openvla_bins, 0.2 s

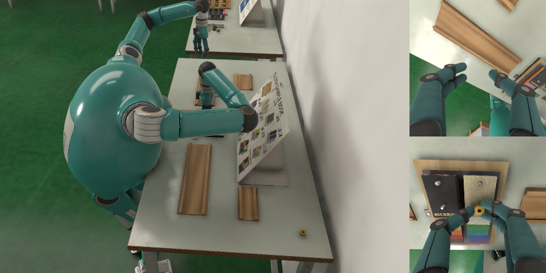R 7 -82 1508, -2 77 64, 1 64 -77, 9, tips 0 -13 144, 12 13 146, -12 13 145. L -16 -417 1705, -1 77 64, 44 57 -69, 40, tips 0 29 145, 12 -28 146, -12 -28 146. Base. Camera 1813, 1 -77 -64

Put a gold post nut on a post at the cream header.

128 128 128 128 128 128 0 128 128 128 128 128 128 128 128 128 128 128 128 128 128 128 80 128 128 128 128 128 128 128 128 128 128 128 128
